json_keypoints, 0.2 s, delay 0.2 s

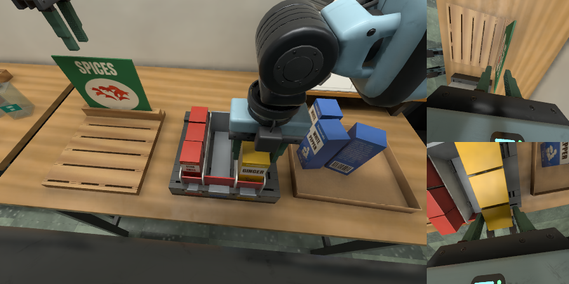R 388 -60 974, 0 -1 -100, -1 -100 1, 63. L 574 333 1090, 0 0 -100, 100 0 0, 28. Base. Camera 194 6 1279, 58 5 -81, 8 -100 0
{"right": {"points": [387.3, -59.1, 1094.4, 388.1, -18.8, 974.1, 387.0, -101.5, 974.8]}, "left": {"points": [573.4, 332.9, 1209.5, 597.7, 332.7, 1089.6, 549.8, 332.8, 1089.5]}, "base": [0.0, 0.0, 0.000]}

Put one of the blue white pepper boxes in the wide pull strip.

{"right": {"points": [387.2, -59.1, 1110.2, 388.0, -18.8, 989.9, 386.9, -101.5, 990.6]}, "base": [0.0, -0.2, 0.000]}
